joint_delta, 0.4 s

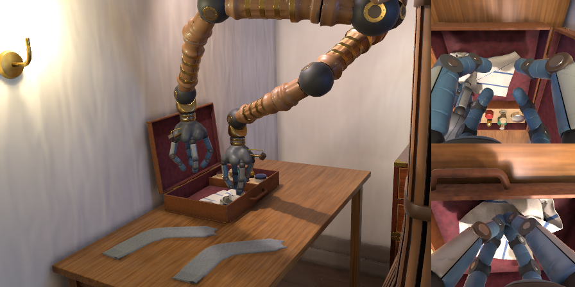R joints -69 67 114 92 119 69 110, 605 -32 853, 1 5 -100, 80 60 4, 0, tips 0 -6 181, 11 0 183, -1 13 180, -10 3 181. L joints 7 101 -147 76 -50 38 80, 751 64 969, -1 -7 -100, 80 59 -5, 55, tips 0 37 179, 37 0 179, 0 -38 179, -38 0 179. Torso joints 523. Base. Camera -35 1590 1484, 40 -88 -25, -92 -40 -5

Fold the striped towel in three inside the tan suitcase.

R499500500500500499500553t500470499i527499498m501525499r474497499 L500500500500500500500499i500500500m500500500r499500500 B500500500
